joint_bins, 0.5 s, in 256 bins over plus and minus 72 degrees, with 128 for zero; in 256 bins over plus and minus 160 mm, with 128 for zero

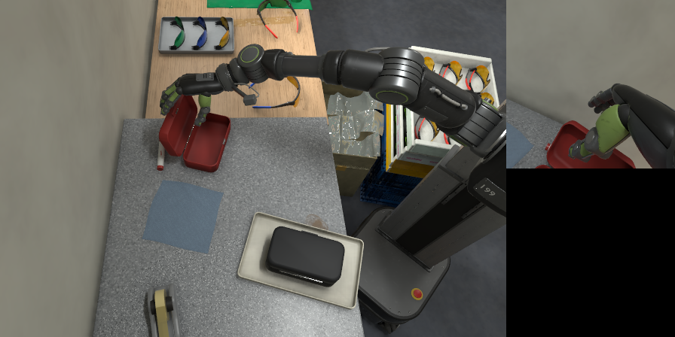R joints 137 36 -58 63 101 -35 -72, 481 -677 177, 53 -9 -84, 56 -71 43, 68, tips 17 3 113, 25 88 113, 6 88 114, -11 88 112, -29 87 96. Torso joints 780. Camera 801 -200 916, -39 -30 -87, -67 74 5

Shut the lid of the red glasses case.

110 144 127 93 111 124 173 191 128 136 128 128 136 126 128 127 128 128 129 128 128 132 126 128
